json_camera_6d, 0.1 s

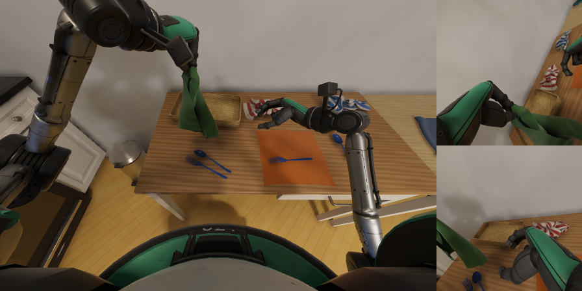R 140 -87 477, -79 29 54, 9 -82 57, 46, tips 15 17 124, 23 78 126, 6 78 125, -10 40 66, -21 39 60. L -71 -197 367, 1 20 98, -54 83 -16, 0, tips 15 -37 126, 23 -48 125, 7 -48 126, -10 -43 56, -22 -42 51. Base. Head 0 52. Camera 1376, 0 -58 -82
{"right": {"position": [0.140, -0.087, 0.477], "rotation": [-0.610, -0.498, -0.616, 0.090, -0.816, 0.571], "gripper": 0.046, "thumb": [0.015, 0.017, 0.124], "index": [0.023, 0.078, 0.126], "middle": [0.006, 0.078, 0.125], "ring": [-0.010, 0.040, 0.066], "little": [-0.021, 0.039, 0.060]}, "left": {"position": [-0.071, -0.197, 0.367], "rotation": [0.844, 0.524, -0.113, -0.536, 0.829, -0.160], "gripper": 0.000, "thumb": [0.015, -0.037, 0.126], "index": [0.023, -0.048, 0.125], "middle": [0.007, -0.048, 0.126], "ring": [-0.010, -0.043, 0.056], "little": [-0.022, -0.042, 0.051]}, "base": [0.000, 0.000, 0.000], "head": [-0.001, 0.906]}

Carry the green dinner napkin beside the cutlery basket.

{"right": {"position": [0.137, -0.086, 0.478], "rotation": [-0.586, -0.533, -0.611, 0.142, -0.809, 0.570], "gripper": 0.047, "thumb": [0.015, 0.016, 0.124], "index": [0.023, 0.078, 0.125], "middle": [0.006, 0.078, 0.125], "ring": [-0.010, 0.040, 0.066], "little": [-0.021, 0.039, 0.060]}, "left": {"position": [-0.069, -0.201, 0.370], "rotation": [0.911, 0.405, -0.080, -0.412, 0.895, -0.168], "gripper": 0.000, "thumb": [0.016, -0.059, 0.118], "index": [0.021, -0.039, 0.122], "middle": [0.005, -0.038, 0.121], "ring": [-0.010, -0.043, 0.056], "little": [-0.021, -0.041, 0.052]}, "base": [0.000, 0.000, 0.000], "head": [0.000, 0.905]}
